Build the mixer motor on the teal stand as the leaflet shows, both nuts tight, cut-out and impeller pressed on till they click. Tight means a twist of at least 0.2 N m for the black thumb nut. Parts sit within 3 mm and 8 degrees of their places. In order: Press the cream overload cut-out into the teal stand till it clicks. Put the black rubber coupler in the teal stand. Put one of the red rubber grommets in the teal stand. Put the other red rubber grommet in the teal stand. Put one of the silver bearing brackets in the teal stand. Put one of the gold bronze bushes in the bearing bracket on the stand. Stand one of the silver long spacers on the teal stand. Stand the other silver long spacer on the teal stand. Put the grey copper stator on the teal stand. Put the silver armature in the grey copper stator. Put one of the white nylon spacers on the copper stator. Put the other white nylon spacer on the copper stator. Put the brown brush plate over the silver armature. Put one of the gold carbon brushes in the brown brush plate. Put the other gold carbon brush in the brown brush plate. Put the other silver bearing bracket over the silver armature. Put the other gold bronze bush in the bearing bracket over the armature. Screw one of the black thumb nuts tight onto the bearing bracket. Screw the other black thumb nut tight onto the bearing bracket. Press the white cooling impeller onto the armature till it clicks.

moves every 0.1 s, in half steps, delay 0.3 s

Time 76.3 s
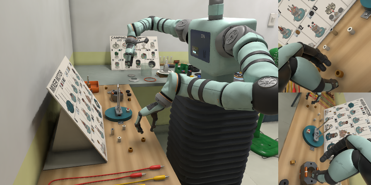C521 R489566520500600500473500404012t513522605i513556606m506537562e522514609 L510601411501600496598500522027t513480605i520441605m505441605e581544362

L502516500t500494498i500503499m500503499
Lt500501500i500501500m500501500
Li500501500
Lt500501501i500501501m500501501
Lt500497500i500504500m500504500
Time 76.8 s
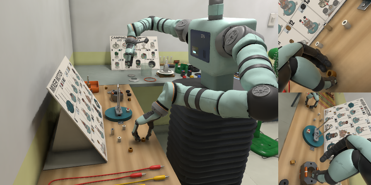C521 R489566520500600500473500404012t513522605i513556606m506537562e522514609 L507609411501600496598500522017t513474604i520444605m505444605e580550364

Lt500495500i500505500m500505500
Lt500495500i500506500m500505500
Lt500496500i500505500m500505500
Lt500501500m500501500
Lt500496499i499502499m500502499
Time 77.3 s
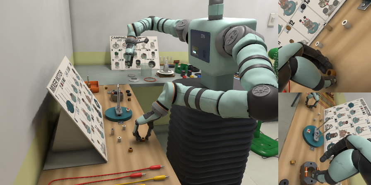C521 R489566520500600500473500404012t513522605i513556606m506537562e522514609 L507609411501600496598500522012t513473604i520448605m505448605e580550364

Lt501491497i499503499m500503498
Lt501490497i499502499
Lt501490497i499504499m500504498
hold
Lt500492498
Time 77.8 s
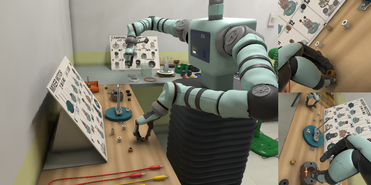C521 R489566520500600500473500404012t513522605i513556606m506537562e522514609 L507609411501600496598500522010t513472605i520450605m505450605e580550364

hold
L502494500
L502482500
L498468508
L493464537
